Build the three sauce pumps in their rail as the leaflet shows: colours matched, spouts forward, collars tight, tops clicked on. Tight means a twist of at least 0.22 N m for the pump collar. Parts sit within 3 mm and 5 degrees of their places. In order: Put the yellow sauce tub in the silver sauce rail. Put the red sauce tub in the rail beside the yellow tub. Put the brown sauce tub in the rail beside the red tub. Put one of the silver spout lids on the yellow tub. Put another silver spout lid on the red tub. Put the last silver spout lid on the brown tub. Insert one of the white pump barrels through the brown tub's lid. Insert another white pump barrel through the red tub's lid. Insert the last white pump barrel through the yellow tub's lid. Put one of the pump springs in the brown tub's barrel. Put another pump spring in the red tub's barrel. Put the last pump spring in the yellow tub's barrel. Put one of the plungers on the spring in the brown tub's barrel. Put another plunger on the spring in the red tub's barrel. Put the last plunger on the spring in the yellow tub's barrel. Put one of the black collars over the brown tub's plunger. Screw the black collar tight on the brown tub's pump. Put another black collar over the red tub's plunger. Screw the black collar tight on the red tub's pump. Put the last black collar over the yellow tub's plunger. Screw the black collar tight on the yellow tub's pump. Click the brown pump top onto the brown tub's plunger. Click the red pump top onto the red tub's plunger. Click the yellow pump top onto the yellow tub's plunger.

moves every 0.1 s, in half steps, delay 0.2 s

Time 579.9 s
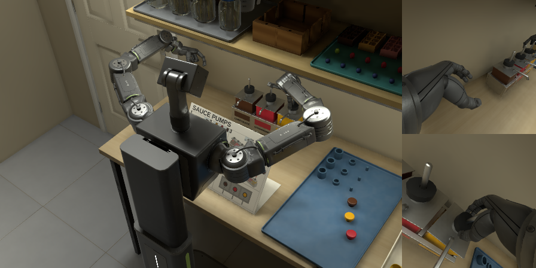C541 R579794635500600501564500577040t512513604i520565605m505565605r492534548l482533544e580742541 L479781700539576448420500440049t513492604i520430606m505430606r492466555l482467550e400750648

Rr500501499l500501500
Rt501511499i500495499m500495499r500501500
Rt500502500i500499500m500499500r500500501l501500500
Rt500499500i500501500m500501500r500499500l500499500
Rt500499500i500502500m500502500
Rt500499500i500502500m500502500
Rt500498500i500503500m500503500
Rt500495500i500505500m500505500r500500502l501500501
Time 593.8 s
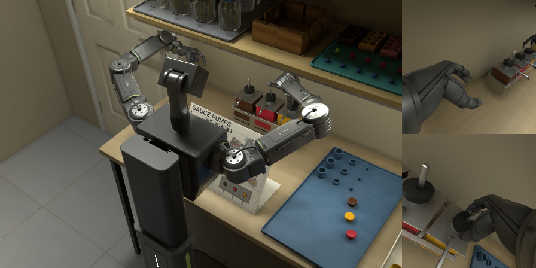C541 R579793635500600500565500576045t511511604i520569605m505567606r492536547l482535543e579740542 L479781700539577449420500440049t513492604i520430606m505430606r492466555l482467550e400751648

Rt501499500m500501500r500499503l500499503
R500500496502490499500r500500502l500500502
R500500496500458500500r500501503l500500501e509506481
R501500495500424500500l500500501e516514468
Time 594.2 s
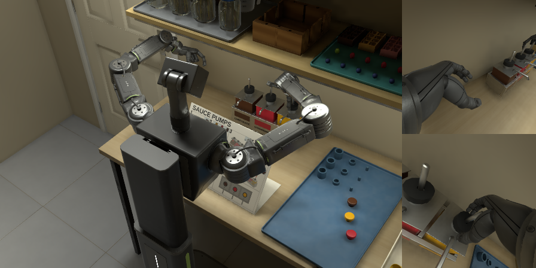C541 R579793635500600500565500576054t512506604i520572605m505573606r492534551l482533546e579740542 L479781700539576449420500440049t513492604i520430606m505430606r492466555l482467550e400751648

R504500495500400500500r500500503l500500501e519526468
R505498497503390501500l500500501
R503498498503388501500l501500503
R502498499503388501500r500500501
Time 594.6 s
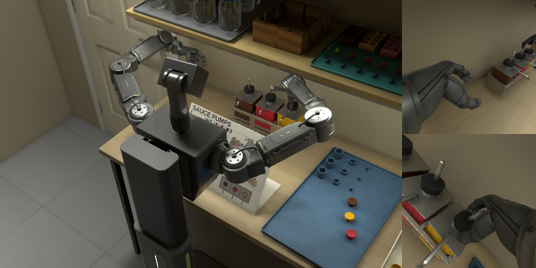C541 R578794634500600499536501593054t513506604i520572605m505573606r492535554l482533548e581742538 L479781700539576448420500440049t513492604i520430606m505430606r492466555l482467550e400751648

R502498499503388501500l500500501
R500498500504398502500
R499498498504430502500
hold
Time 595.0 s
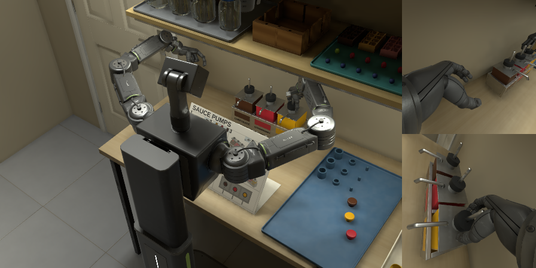C541 R579794634501600499472501596054t513506604i520572605m505573606r492534555l482533550e582750539 L479781700539577449420500440049t513492604i520430606m505430606r492466555l482467550e400750648

hold
hold
hold
Rt500501500i500498500m500499500
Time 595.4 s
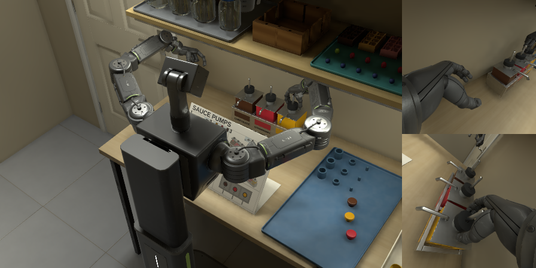C541 R579794635500600501444499583054t513506604i520572605m505573606r492534555l482533550e581754543 L479781700539577449420500440049t513492604i520430606m505430606r492466555l482467550e400750648

Rt500505500i500494500m500495500
hold
Rt500505500i500499500m500495500
Rt500504500i500501500m500495500
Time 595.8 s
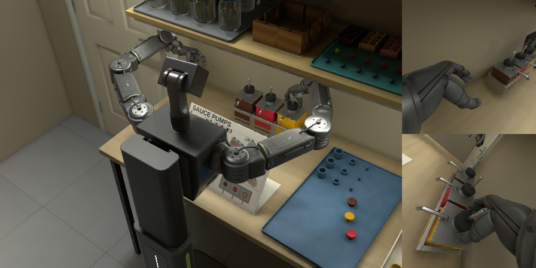C541 R579794635500600501445499583049t513509605i520570605m505570606r492534555l482533550e580754543 L479781700539576448420500440049t513492604i520430606m505430606r492466555l482467550e400750648

Rt500504500m500495500
Rt500504500m500500499
Rt500501500i500498500m500498499
Rt500507499i499495500m500495499r500500499l501500499
Rt500512498i499493499m500491498r500500497l501500498
Rt501514497i499493499m500491498
R498498497500512500500t501515497i500492499m500490498l501500498
